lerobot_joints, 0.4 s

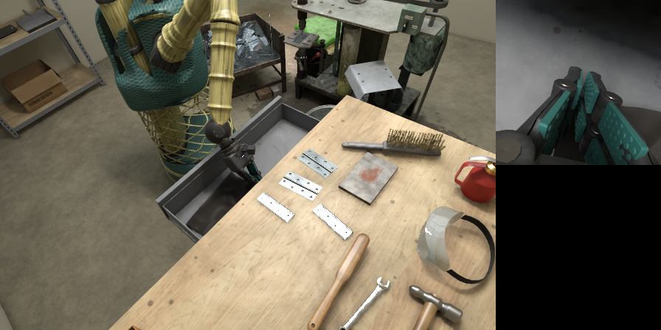R joints 140 19 -68 118 -67 41 -117, 417 -846 790, 46 -44 -77, -66 -75 3, 6. Torso joints 407. Camera 469 -1481 1673, -7 63 -77, 99 -4 -13
{"j1.pos": 140.1, "j2.pos": 18.6, "j3.pos": -68.4, "j4.pos": 118.4, "j5.pos": -67.5, "j6.pos": 40.8, "j7.pos": -117.1, "grip.pos": 5, "t1.pos": 407.2}

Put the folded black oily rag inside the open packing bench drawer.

{"j1.pos": 140.4, "j2.pos": 18.1, "j3.pos": -68.5, "j4.pos": 118.7, "j5.pos": -67.9, "j6.pos": 40.7, "j7.pos": -116.6, "grip.pos": 15, "t1.pos": 407.2}
